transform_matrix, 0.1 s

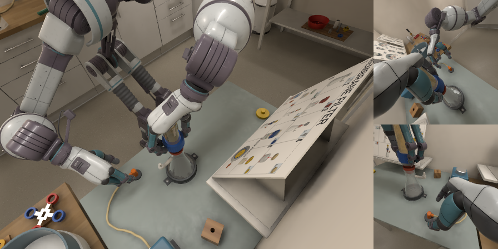R 483 -541 929, 10 42 -90, 97 -24 0, 43, tips 21 15 153, 21 101 155, 9 54 93. L 616 -420 1040, 0 0 -100, 50 87 0, 51, tips 20 -21 153, 30 -91 154, 5 -93 155. Camera 848 -641 1525, -37 47 -80, 86 51 -9
right matrix: 0.222 0.970 0.102 0.483 0.876 -0.244 0.416 -0.541 0.428 -0.003 -0.904 0.929; gripper: 0.043; thumb: 0.021 0.015 0.153; index: 0.021 0.101 0.155; middle: 0.009 0.054 0.093
left matrix: -0.868 0.497 0.003 0.616 0.497 0.868 0.000 -0.420 -0.002 0.002 -1.000 1.040; gripper: 0.051; thumb: 0.020 -0.021 0.153; index: 0.030 -0.091 0.154; middle: 0.005 -0.093 0.155

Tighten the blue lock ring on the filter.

right middle: 0.009 0.055 0.092
left matrix: -0.868 0.497 0.003 0.616 0.497 0.868 0.001 -0.420 -0.002 0.002 -1.000 1.038; gripper: 0.036; thumb: 0.022 -0.045 0.149; index: 0.029 -0.077 0.152; middle: 0.006 -0.082 0.152
